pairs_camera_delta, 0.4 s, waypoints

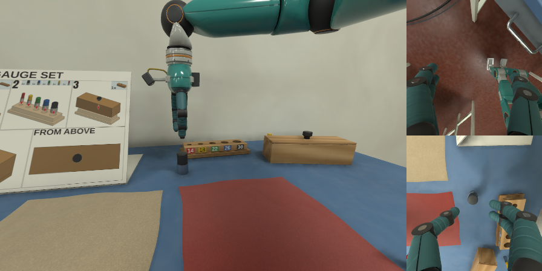R -56 -18 401, -1 97 25, -20 -25 95, 54, tips 0 -36 145, 12 35 146, -12 35 146. L -392 196 -176, 0 97 25, 70 -18 70, 126, tips 0 75 145, 12 -74 147, -12 -74 147. Base. Head -46 14. Camera 1063, 0 -97 -25

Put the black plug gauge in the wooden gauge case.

R: position x=+0 y=+65 z=+17 rotation rx=+0.1 ry=-0.1 rz=+0.0 grip=+1 thumb thumb_x=+0 thumb_y=+0 thumb_z=+0 index index_x=+0 index_y=+0 index_z=+0 middle middle_x=+0 middle_y=+0 middle_z=+0 | base forward=+0 left=+0 turn_left=+0.0
